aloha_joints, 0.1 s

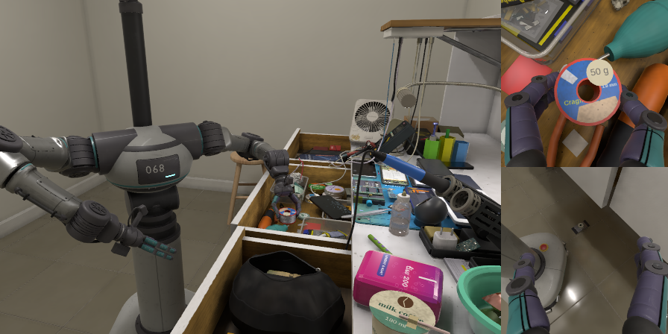R joints 122 41 34 118 1 -27 -22, 283 -57 714, -8 78 -62, 98 18 10, 83, tips 0 -50 96, 8 49 97, -8 49 97. L joints 118 127 56 138 71 55 -91, 241 327 680, 62 -17 -77, -26 -97 0, 44, tips 0 31 96, 8 -24 97, -8 -26 97. Torso joints 92. Camera 978 -223 1137, -82 47 -32, 50 87 0
[2.068, 2.223, 0.974, 2.404, 1.246, 0.965, -1.582, 0.53, 0.000, 0.031, 0.096, 0.008, -0.024, 0.097, -0.008, -0.026, 0.097, 2.138, 0.722, 0.588, 2.061, 0.015, -0.467, -0.377, 1.00, 0.000, -0.050, 0.096, 0.008, 0.049, 0.097, -0.008, 0.049, 0.097, 0.092]

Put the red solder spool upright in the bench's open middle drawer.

[2.066, 2.223, 0.927, 2.388, 1.213, 0.929, -1.585, 0.36, 0.000, 0.016, 0.094, 0.008, -0.012, 0.094, -0.008, -0.012, 0.094, 2.137, 0.722, 0.588, 2.061, 0.015, -0.467, -0.377, 1.00, 0.000, -0.050, 0.096, 0.008, 0.049, 0.097, -0.008, 0.049, 0.097, 0.092]
